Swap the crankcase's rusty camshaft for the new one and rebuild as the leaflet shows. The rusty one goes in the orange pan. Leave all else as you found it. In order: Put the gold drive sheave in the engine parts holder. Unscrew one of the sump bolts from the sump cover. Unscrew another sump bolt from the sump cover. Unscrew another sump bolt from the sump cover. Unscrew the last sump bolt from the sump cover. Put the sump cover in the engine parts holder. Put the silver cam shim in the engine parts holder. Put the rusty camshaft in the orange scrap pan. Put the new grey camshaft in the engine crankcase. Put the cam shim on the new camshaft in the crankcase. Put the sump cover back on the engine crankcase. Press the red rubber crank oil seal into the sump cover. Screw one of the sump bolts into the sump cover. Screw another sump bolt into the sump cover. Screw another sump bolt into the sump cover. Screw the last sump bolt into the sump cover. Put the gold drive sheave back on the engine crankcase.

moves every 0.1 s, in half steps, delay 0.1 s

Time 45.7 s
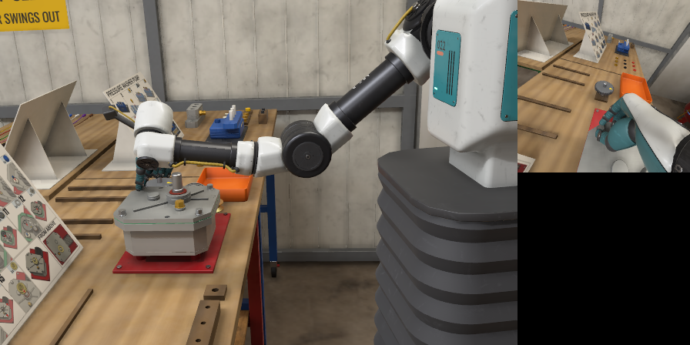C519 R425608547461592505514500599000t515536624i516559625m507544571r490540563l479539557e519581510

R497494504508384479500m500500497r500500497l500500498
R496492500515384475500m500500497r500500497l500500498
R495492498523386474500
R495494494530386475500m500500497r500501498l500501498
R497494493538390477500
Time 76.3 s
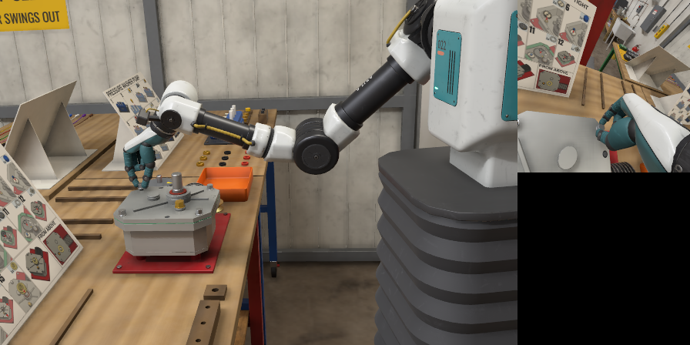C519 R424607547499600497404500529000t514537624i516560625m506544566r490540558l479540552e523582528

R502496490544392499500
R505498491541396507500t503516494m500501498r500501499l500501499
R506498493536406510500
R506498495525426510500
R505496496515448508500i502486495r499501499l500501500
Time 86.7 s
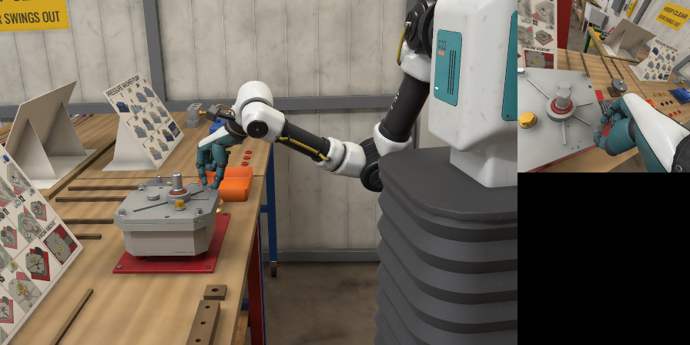C519 R465608545482597485435500576011t515528624i515565625m506544574r490540566l478539559e560599538

R506500490491606524500
R504500489497592517500
R503498492500566509500
R502498495500534504500
R502498499
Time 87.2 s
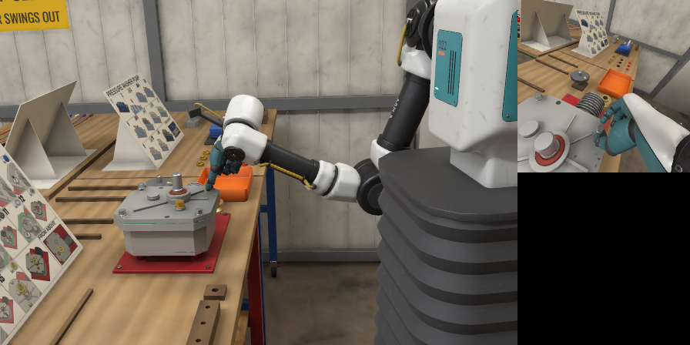C519 R465608544460592502505500600011t515528624i515565625m506544574r490540566l478539559e553603513

hold
hold
R503498496t500504500i500496500
R502498495502498499500
R501498497501496497500t500504500i501496500
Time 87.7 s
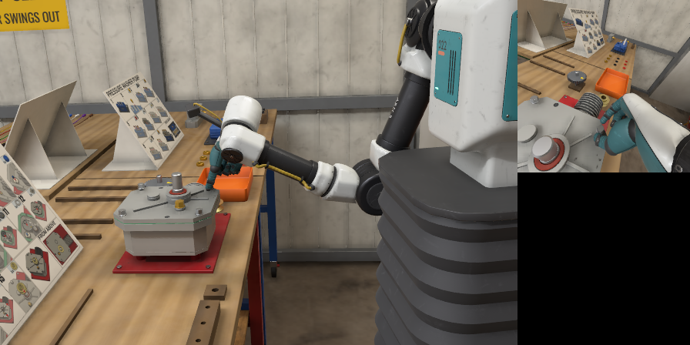C519 R465608544460592502506500600008t515530624i515563625m506544574r490540566l478539559e553603513

R501498497499496498500t500504500i501496500
R502496499500496500500i500496500
R502498499500496500500t500504500i499500500
R501498497500492500500t500504500
R501496497499486498500t500503499i501495499
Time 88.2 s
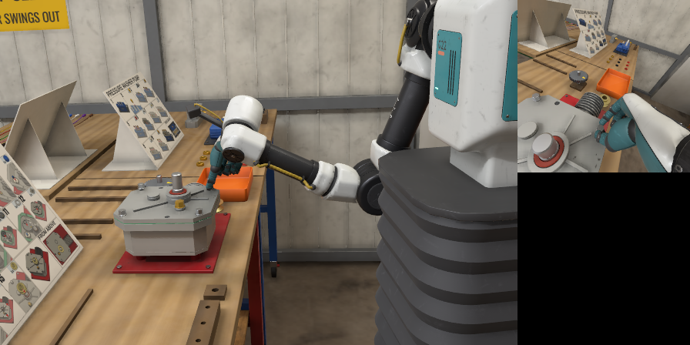C519 R465608544461592501502500600003t515534625i515560626m506544574r490540566l478539559e553603513

R500496500502464495500t500508497i502488497m500500497r500500498l501500498
R497496504503438488500t501514495i503482494r500500497
R495496504508408479500t501514495i503481493m500500497r500500497l501500497
R494494501513390472500t501516494m500500497r500500497
R495494498521382470500m500500497r500500497l500500498
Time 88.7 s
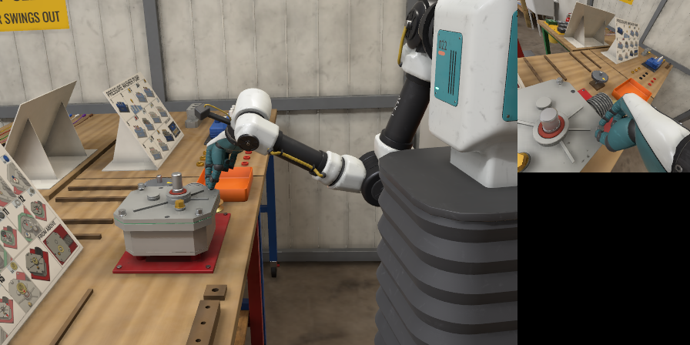C519 R465608545474596488455499589001t516535624i516558625m506544571r490540563l479539557e558602525

R493494494531380472500m500500497r500500497l500500498
R496496491540380477500m500500497r500500497l500501498
R498496487545380483500
R501496488548378493500m500500497r500501497l500501498
R505498491546378503500
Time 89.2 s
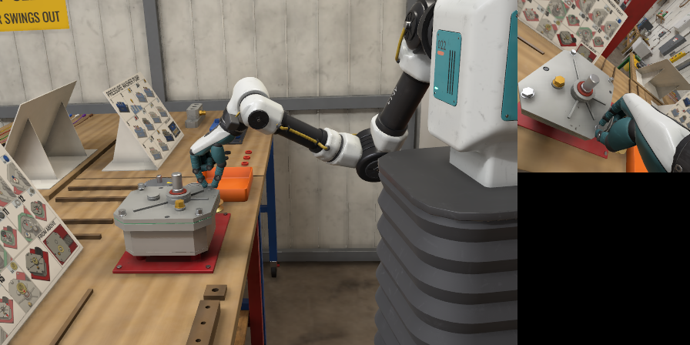C519 R465608544501600508400500509000t515536624i516558625m506544567r490540559l479540554e559596545

R508498494539380512500m500500497l500501498
R509498496532382516500r499501499
R509498500521390517500
R507498501511400515500
R506500504504406509500m500501499r500502499
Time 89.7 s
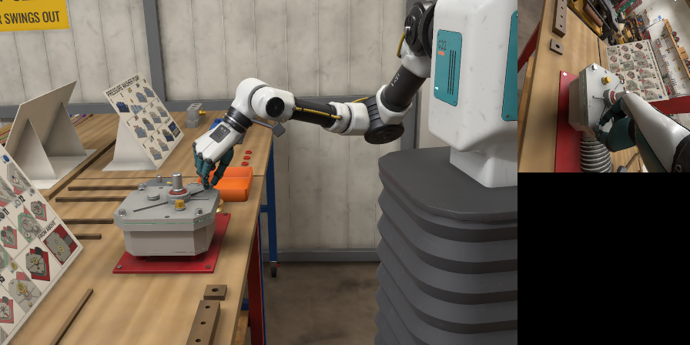C519 R465608544472593524437501423000t515536624i516558625m507544563r490542556l478542551e567581568

R503498505502412504500
R501498506499416498500
R500496504498430496500
R499496503498448496500
R500496500498470496500
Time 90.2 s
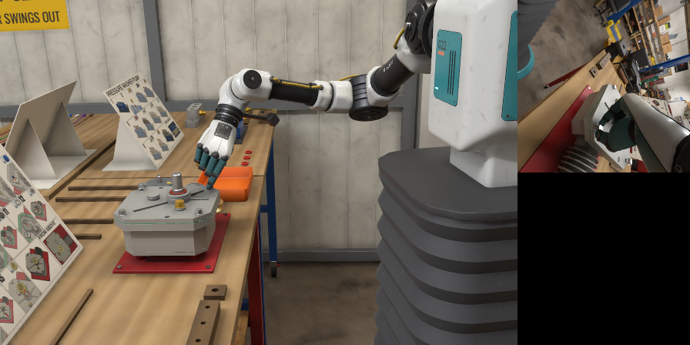C519 R465608545461592501499500400001t515536624i516558625m507545563r490543556l478542551e561569576

hold
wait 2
Rt500508497i501491497
Rt501500500i500499500
R501498497501508502500t500498500i500502500
R501498497501522502500t500496500i500504500
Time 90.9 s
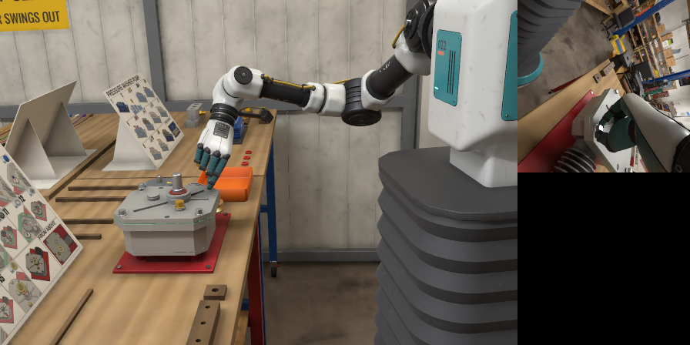C519 R465608545463593497508500400002t516535624i516559626m507545563r490543556l478542551e556571573

R501500497502548504500t499494500i499506500m500500502r500499502l500499502
R502498495502572504500t499495500i499506499m500498507r500496504l500499504
R502496490499584503500i500503499m500499504r500499505l500499503
R498494487497588499500i500501500m500499506r500499503l501498503
R495496489495592494500m500500505r500501504l501498503
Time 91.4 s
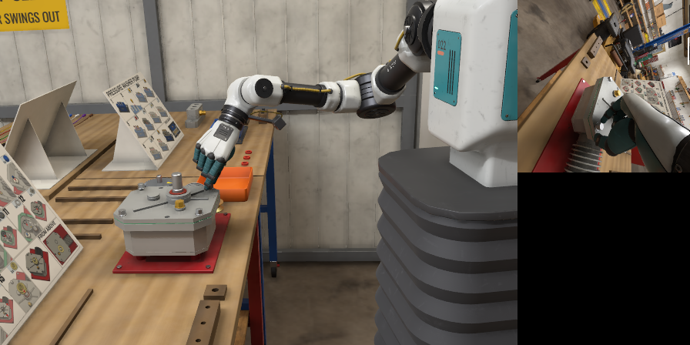C519 R465608545464592514466501406011t515528624i515566625m507544568r490541560l478540555e566568577

R492496493490602489500m500500505l501499504
R491496495482610486500r500501503
R490496498473614484500m499500502r500500502
R492498502465614488500
R495498504460614495500m500500501r500499501
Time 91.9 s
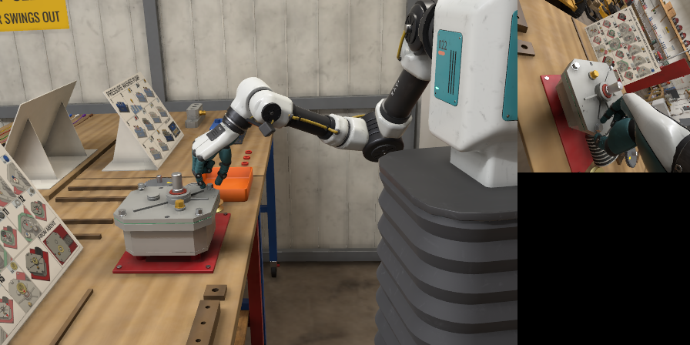C519 R465608544494598520404499473011t515528624i515565625m506544574r490541565l479539559e562593552

R501498506457614503500r500499501
R505498506456614510500
R506498504460614519500
R507498501466614525500
R509500496474614528500
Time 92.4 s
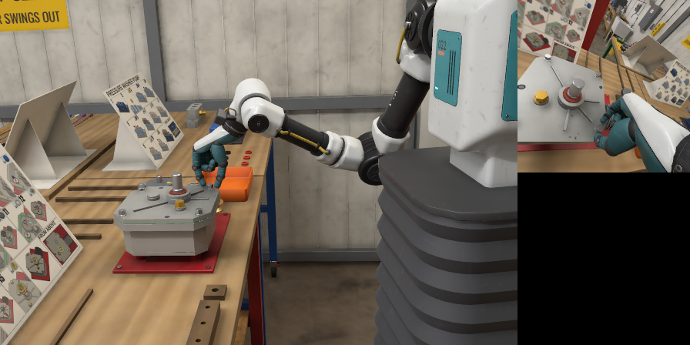C519 R465608545489599488422499563011t515528624i515566625m507544574r490540566l479539559e560599538

R508500494482614528500
R506500490490606525500
R505500491497590517500
R503500492500566509500
hold
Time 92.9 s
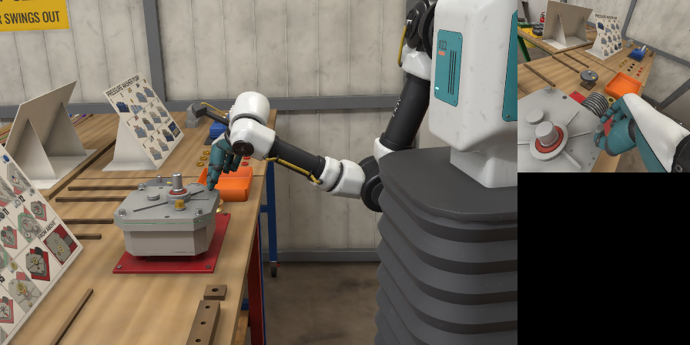C519 R465608544462592496491500600011t515528624i515566625m507544574r490540566l479539559e556603517

R501498497500512500500
hold
R501496497500500500500
Rt500504500i500495500
R501496497500498500500
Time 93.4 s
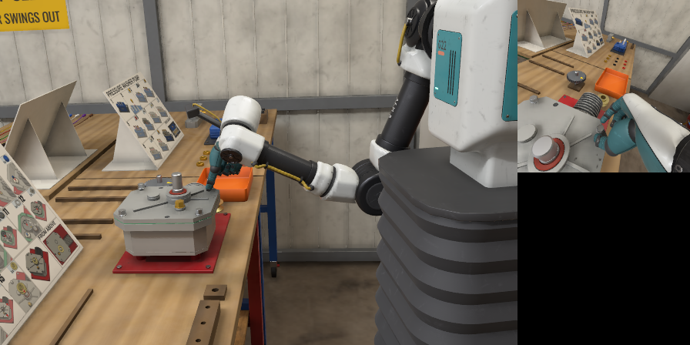C519 R465608544461592502506500600011t515528624i515566625m507544574r490540566l479539559e553602512

Rt500504500i500495500
R502498499500496500500t500503500i501495500
R501498497500496500500t500503500i501494500
R501498497500496500500t500503501i500499500
R501498497500496500500t500503500
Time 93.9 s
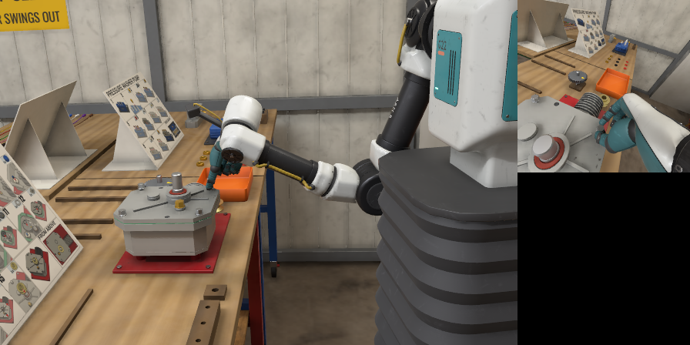C519 R465608544461592501504500600003t515533624i516560626m507544574r490540566l479539559e553603513

R501498497500492500500t500502499i501493498
R501498497501486497500t501508497i502486496m500500498r500500498l500501499
R500496500502466495500t501514495i503480493m500500497r500500497l501500497
R498496501501440488500t501515494i503480492m500500497r500500497l501500497
R496496502506412480500m500500497r500500497l501500497
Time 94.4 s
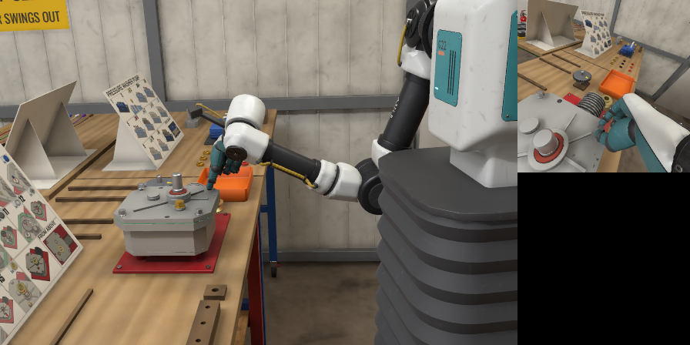C519 R465608545462593498493500600001t515535624i516558626m507544573r490540564l479539558e555603516

R494494501512392474500m500500497r500500497
R494494496521382470500m500500497r500500497l500500498
R495494494530378470500i503482493m500500497r500500497l500500498
R496494491541378474500
R498496487547378482500m500500497r500501498l500501498
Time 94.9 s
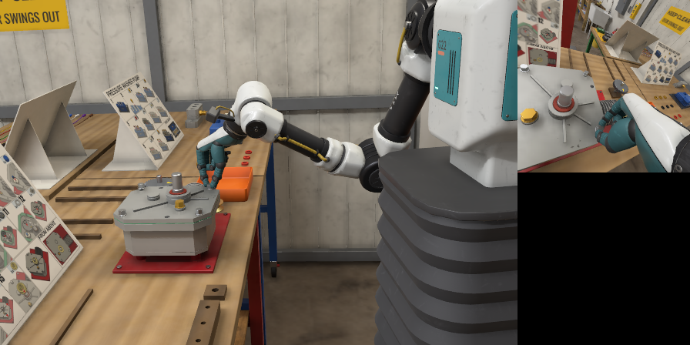C519 R464608545492599490419499559001t515535623i516557626m507544568r490540559l479539554e559598540

R503496488549378492500
R506498490547378502500m500500497r499501498
R508498494540378510500
R512498497534378515500m500501498r500501499l500501499
R511498499521388517500
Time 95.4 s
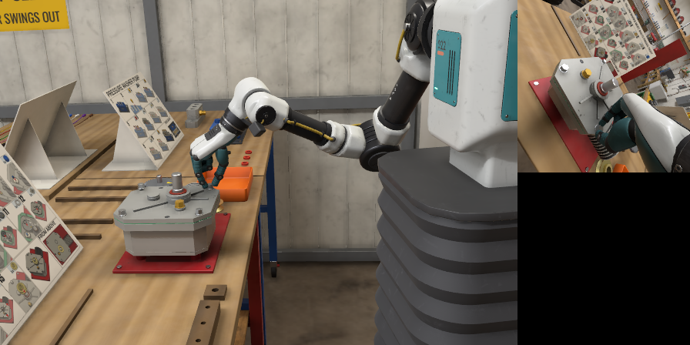C519 R464608544490597524408500462001t515535623i516557626m507544564r490541557l479540552e563591555

R508498503513398514500
R506498504506406508500t502515495r499501499l500501500
R503498505502410504500
R501498506500414500500
R500496504497428499500
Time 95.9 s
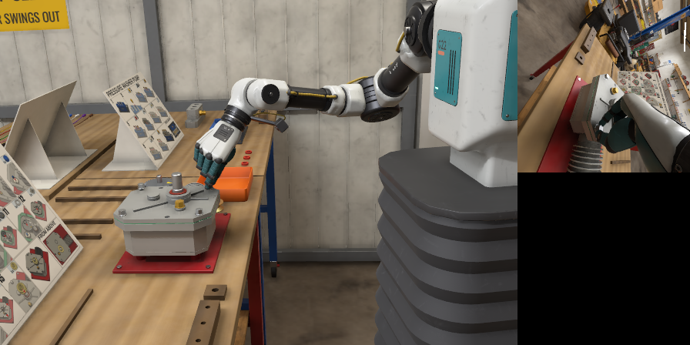C519 R465608544463592513468501405001t515535623i516557626m507545563r490542556l478542551e566569577

R499496503498444496500
R501496502498468496500
hold
hold
R500498500502500499500
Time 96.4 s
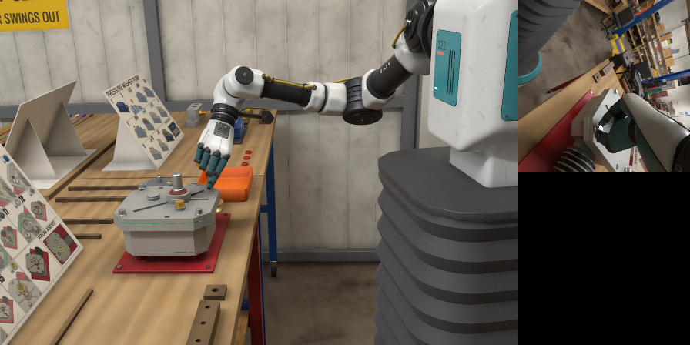C519 R465608544462592496508499400001t516535624i516557626m507545563r489543556l478542551e557570574

hold
hold
R500496500500500500500
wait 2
Rt500509498i502490497
R502498499t500501500i500499500
R501498497501508502500t500498500i500502500
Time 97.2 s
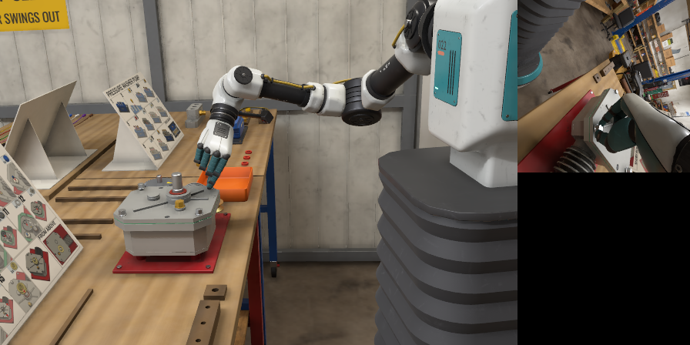C519 R465608544462593497508500400001t516535624i516558626m507545563r489543556l478542551e556571573

R501498497501520502500t500496500i499503500
R502500495502548504500t500493500i499507499m500500502r500499502l500499501
R501498493502572504500t500495500i500507499m500498504r500499504l501498503
R501496488499584503500t500498500i500505499m500499507l501498506
R498494487497586499500i500501500m499500505r500499506l500499504
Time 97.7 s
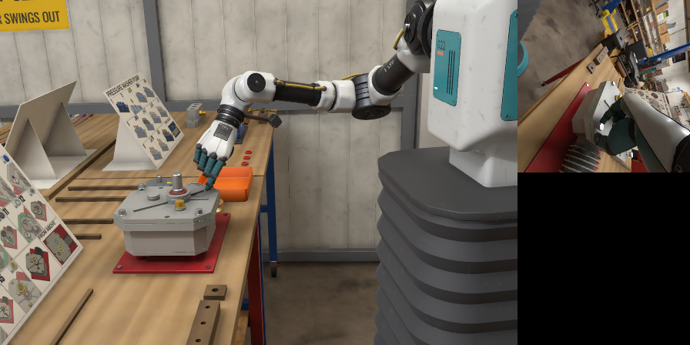C519 R465608545462592512473501404012t515528624i515566625m507544566r490541559l478540553e566569577

R497496488495592494500i500499500m499501504l500500502
R492496493489602490500m500500502r500499505l500500502
R491496495482610484500m500500502r500500502
R490496498473614484500i499501501m500500502r500500502
R494496501465614488500m500500502l501500501
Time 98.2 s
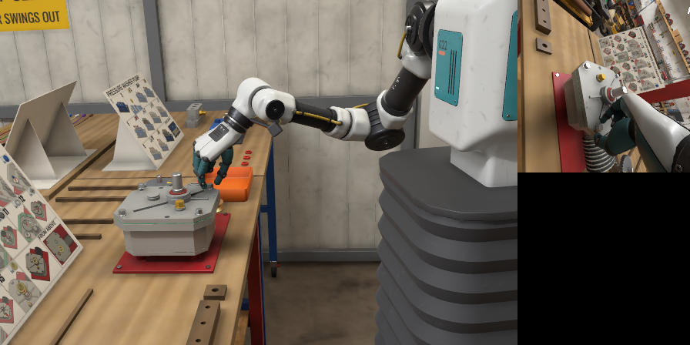C519 R465608544483595525416499446011t516529624i516565625m506544571r490540565l478540558e566586562

R497498504460616495500
R501498506456616501500m500500501
R503498505456614510500m500500501l500499501
R506498504460612519500
R507498501466614525500
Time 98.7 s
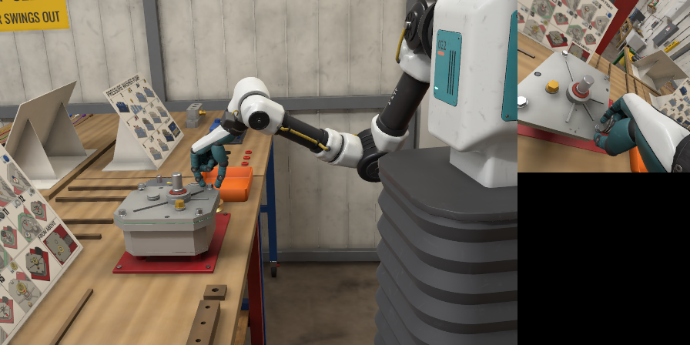C519 R465608545498600496408500538011t516529624i515566626m506544574r490540566l479539559e560596544

R509500496474614528500
R508500494482614528500
R506500490490606525500
R504500489495592518500
R502500490498566510500
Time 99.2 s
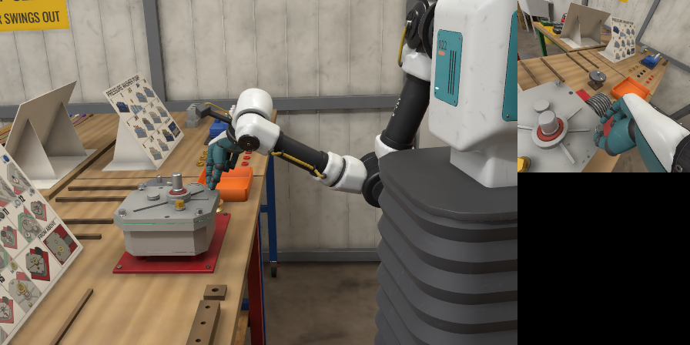C519 R465608545466594492476500597011t516529624i515566626m506544574r490540566l478539559e557603521

R502500495502534504500
hold
R502498499
R501496497500500500500
Rt500503500i501493499
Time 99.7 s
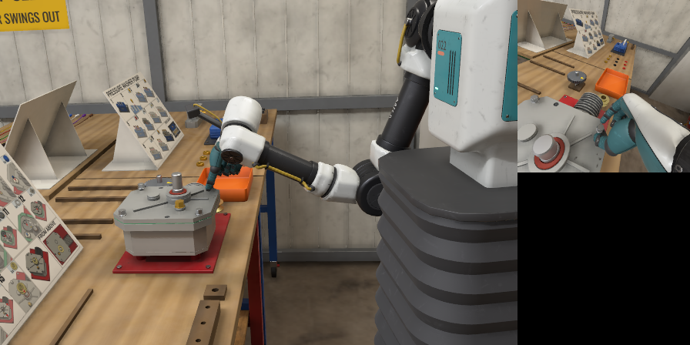C519 R465608544460592503506500600011t516529624i515566626m506544574r490540566l478539559e553603512

hold
R501496497500498500500t500503501i501494500
R502496499500496500500t500503500i500501500
R502498499500496500500t500504500i500500499
R501498497499496498500t499505500
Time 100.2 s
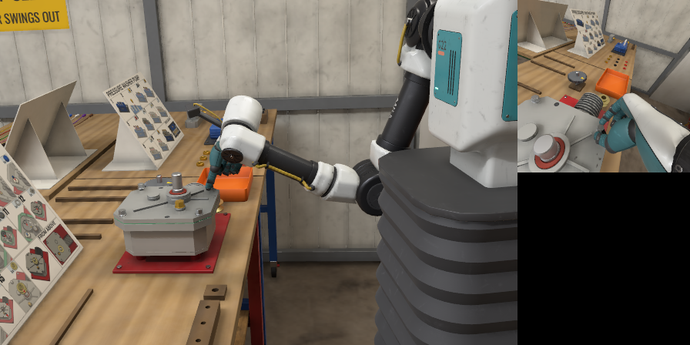C519 R465608544460592502504500600005t516533624i516561626m506544574r490540566l478539559e553603513

R501498497499496498500
R501496497500492500500t499505500i499501500
R502496499500486500500t500505498i500495499r500500499
R501496502502466495500t502510496i502489497m500500497r500500497l501501498
R497496504501440488500t502515494i503483494
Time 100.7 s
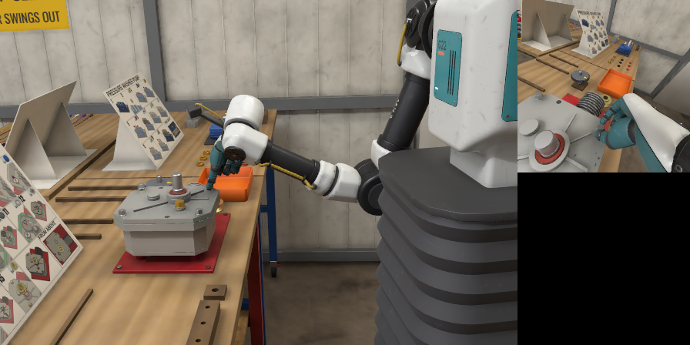C519 R465608544461592499499500600001t515537625i515562625m506544574r490540566l478539559e554603514

R495494504507412481500m500500497r500500497l501501497
R495494503512392474500t501516494m500500497r500500497
R493494499523384469500m500500497l501500498
R493494494532380469500m500500497r500500497l500500498
R494494492540378477500i502486495m500500497l500500498
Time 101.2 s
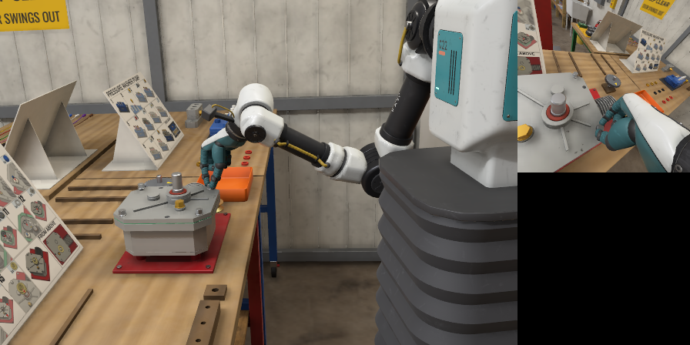C519 R465608545485598487432500574000t516537624i516559625m507544569r490540562l479540556e560600536

R495496489545380483500
R499496489548380493500m500500497r500501497l500501498
R504496489547380502500
R506498493541380512500m500500497l500501498
R506498495532380516500
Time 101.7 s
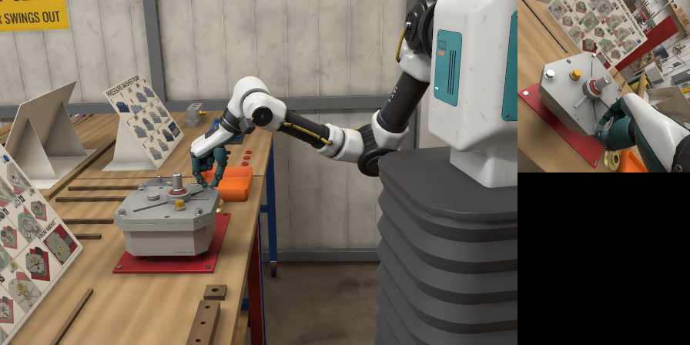C519 R465608544496598519402500481000t515537624i516559625m507544565r490541558l478541553e561593551

R507498497521388517500m500501498r500501499l500501499
R506498499511398515500
R505498502504406509500
R502498504502410504500r500502499
R500498504500416500500
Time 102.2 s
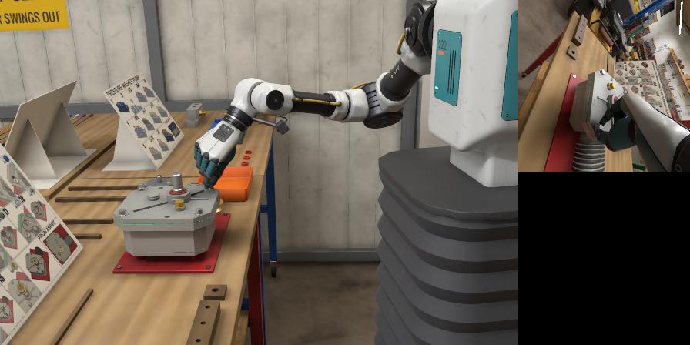C519 R465608544465592518455501411001t515537624i516559625m507545562r490542556l478542551e567571576

R498496501498430496500
R499496498497444495500
R501496497498468496500
R500496496499486498500
hold
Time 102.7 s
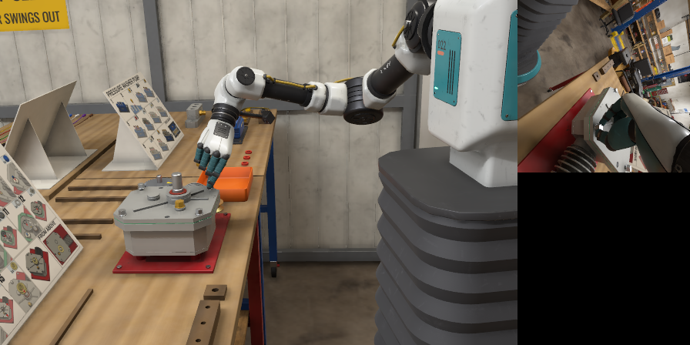C519 R465608545462592497507500400001t516537624i516559625m507545562r490544556l478542551e557570574

hold
R500496496500500500500t501513495i502489496
Rt500505499i501496499
R502498495500508500500t500499500i500501500
R502498495501522502500t500497500i500503500
R503500496502548504500t500497499i500505500
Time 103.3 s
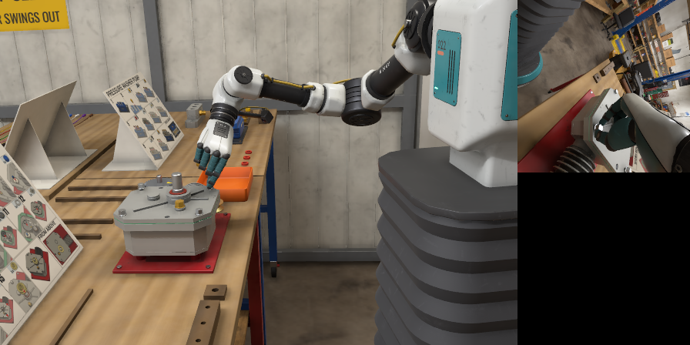C519 R465608544462592498505500400004t516534625i516560625m507545562r490544556l478542551e558570574

R502500495502570504500
R500496491499582503500t499496500i499501500m500500502r500499502l500499501
R499494489497586499500i499500500m500499506r500498504l501498503
R496496491495590494500i499501501r500496505l501498506
R492496493490600489500m500499507r500498506l500500504
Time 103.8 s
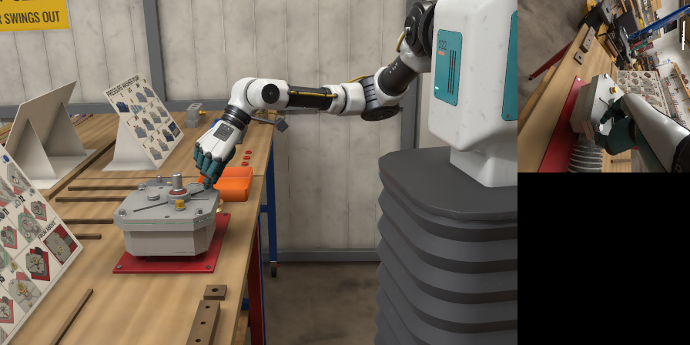C519 R465608544466592518454500411009t515530624i515564625m507545565r490542558l478541552e567571576

R489496496482610486500t500499500m499501504r500500504l500500502
R491496500473614486500m499500502r500501503l500500502
R495498503465616488500i500502500m500500502r500500502
R497498504461614492500i500501500m500500502r500500502
R501498506457614498500m500500502l500500501
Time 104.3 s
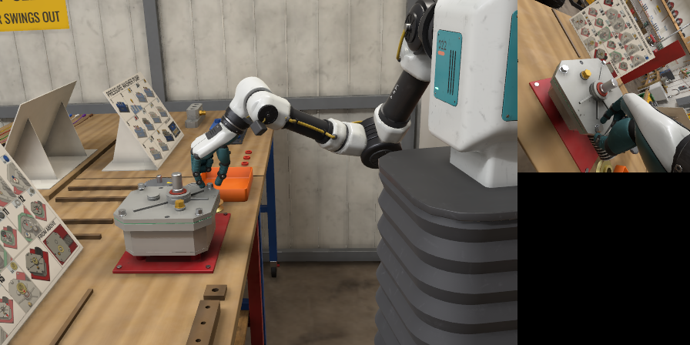C519 R465607544495598518402498480011t515528624i515565626m506544571r490541564l478540558e562592553

R503498507456614510500
R504498505459614517500m500499501
R507498501466614525500l501499501
R508498498474612528500m500500501
R509500496482614528500
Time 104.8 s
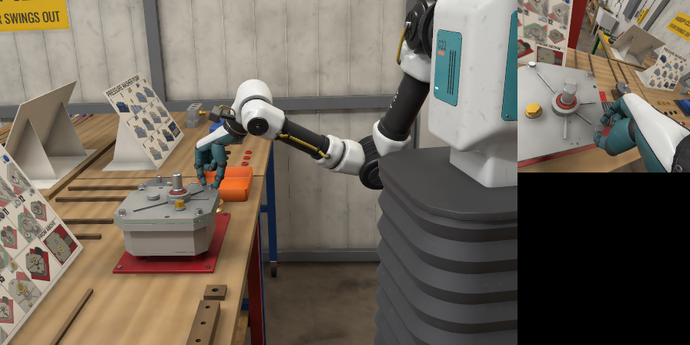C519 R465607545487598487427499569011t515528624i515566626m506543574r490541565l478540559e560599538

R507502492489608523500
R505502491495592518500
R503500492499568512500
R502498495500536504500
R501498497500514500500
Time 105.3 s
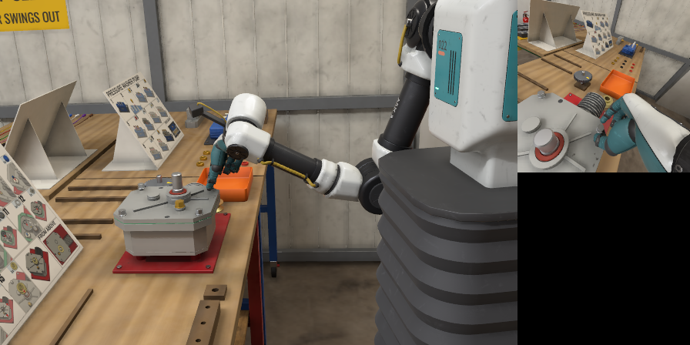C519 R465608544460592501503500600011t515528624i515566626m506544574r490541566l479539560e553603513

hold
hold
R503496496500498500500t500503500i500495500
R503496496502496499500t500504500i501494500
Rt500504500i501493500
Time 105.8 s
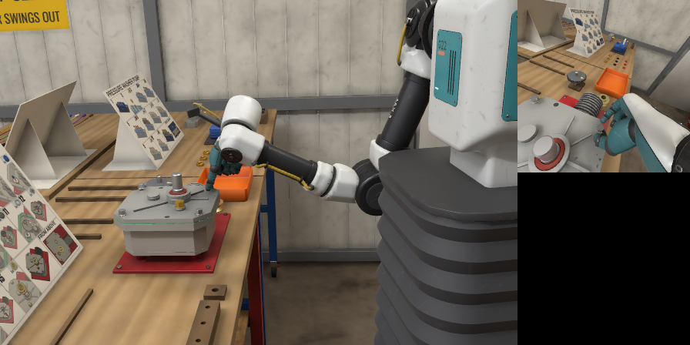C519 R465608544460592502506500600010t515529624i515565626m506544574r490541566l479539560e553602512

R501498497500496500500t500504500i501494500
R501498497500496500500t500504500i500499499
R501498497500496500500t500504500
R501498497500492500500t500504500
R499496498499484498500t500502499i501494499
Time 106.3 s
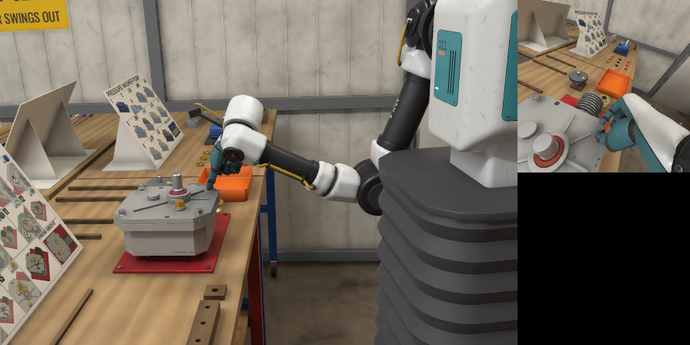C519 R465608544461592501503500600002t515535624i516561626m506544574r490541566l479539560e553603513

R501496502501462493500t501507497i502486496m500500497r500500498l500500498
R499496503503438488500t501513495i503481494r500500497
R497496504508410480500t501514495i503481493m500500497l501500497
R494494501514392473500t501515495m500500497r500500497
R492494497523382469500m500500497r500500497l501501497
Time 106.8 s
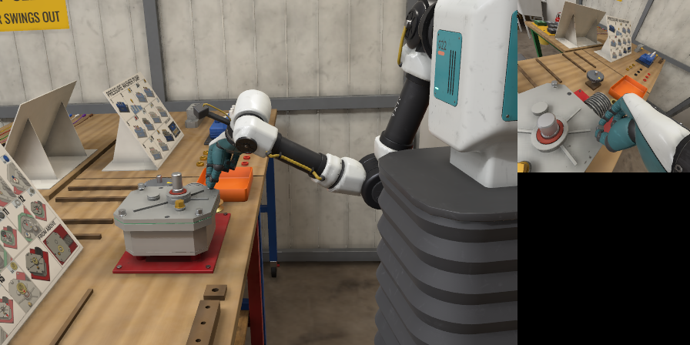C519 R465608545470595489464499593000t516536624i516558625m506544571r490540563l479539557e558603525

R492494493532378469500m500500497
R495496489539380475500m500500497r500500497l500500498
R498496487545380483500m500500497l500500498
R503496488548380493500m500500497r499501497l500500498
R506498488546380503500
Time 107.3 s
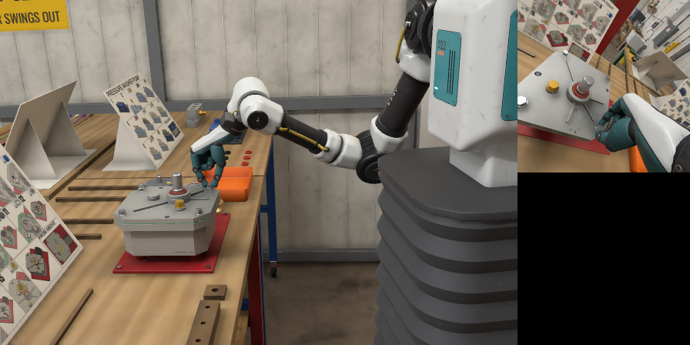C519 R465608544501600504402500519001t515536624i516558625m506544567r491540559l479540554e559596545

R507498492539380512500m500500497l500501499
R509498496530380517500
R511498499521388517500t502516494i502484494m500501498r500501499l500501499
R507498501510400513500
R506500504506408508500
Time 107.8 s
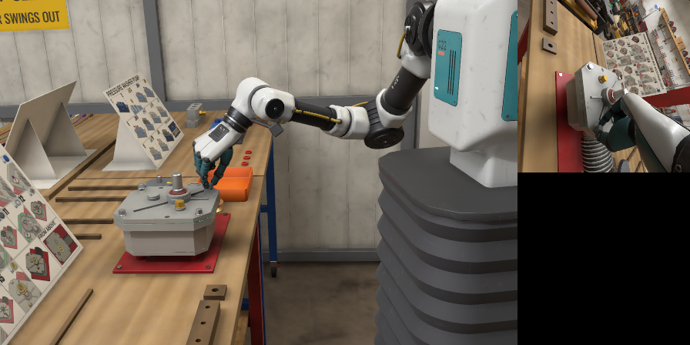C519 R465608544474593525431500428001t515536624i516558625m507545563r490541557l478541552e567580568

R503498505502410504500r500501499l500501499
R500498504500416500500
R499496503496430497500
R500496500497448495500
R500496500498470496500
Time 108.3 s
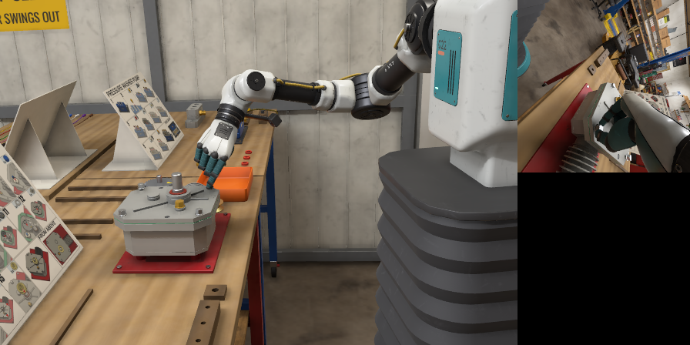C519 R465608544460592503495501400001t516535624i516558625m507545562r490543556l478542551e561569576

hold
hold
hold
R501498497502498499500t501508497i502492497
R501498497502500499500t501500500i500499500
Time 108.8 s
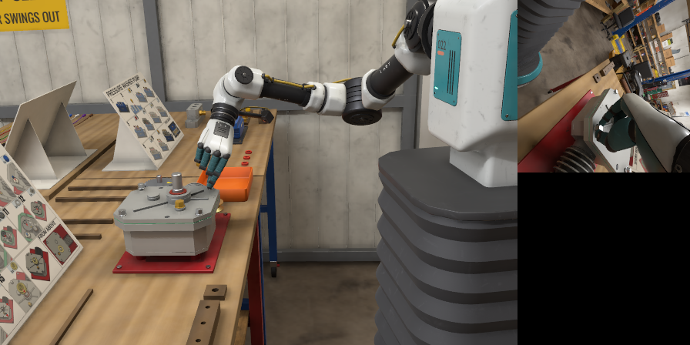C519 R465607544462592497508500400001t516535624i516558625m507545562r490543556l478542551e557571574

R501498497500508500500t500498500i500502500
R501498497499522503500t500496500i499504500
R501498497502548504500t499495500i499507500m500500502r500499502l500499501
R502498495502570504500t499495500i499506500m500497504r500498506l501497503
R502496490499582503500t500498500i500503500m500499505r500499505l500499504
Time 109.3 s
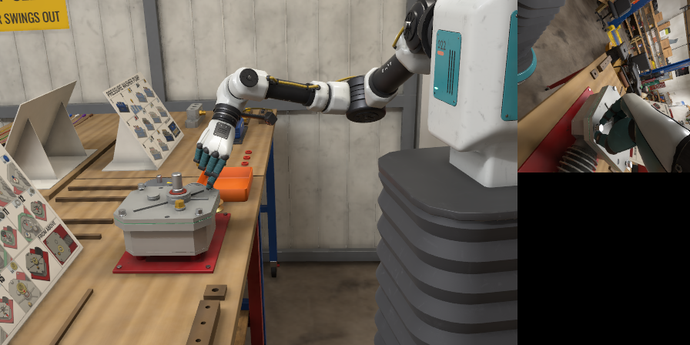C519 R465608545462592503494500400008t516531624i515562625m507545563r490542556l478542551e560569576

R500494487497586499500t500499500m500499508r500499503l501498504
R497496488496590495500r500500502l501499505
R492496493490600489500m500500505r500500502
R489496496482608486500r500500502l500501503
R490496498473614484500m499500502r500500502l500500502
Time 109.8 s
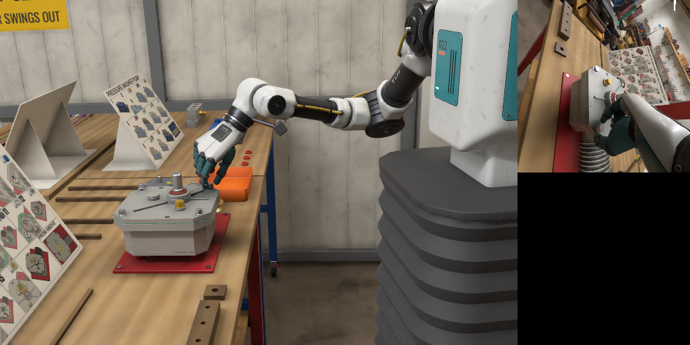C519 R465608544476594524429500430011t515528624i516564625m507543572r490541562l479539558e568581568

R492496502467616487500i499501500r500500502
R495496504461614492500r500500502
R501496506456614501500
R505498506456614510500
R507498506459614517500
